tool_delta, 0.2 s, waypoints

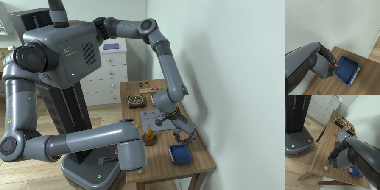R -40 587 362, 0 100 0, 6 0 100, 0, tips 17 43 122, 24 53 124, 6 49 124, -14 43 56. L 175 591 458, 0 100 0, -95 0 32, 11, tips 17 -31 124, 25 -60 125, 6 -57 125, -14 -43 57. Base. Camera 1441, 0 59 81, 100 0 0

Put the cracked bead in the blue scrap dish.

R500499500t502513495i499493497m500495497r500500500 L513505532500500500489t501492498i500504499m500504498r500500500 B500500500
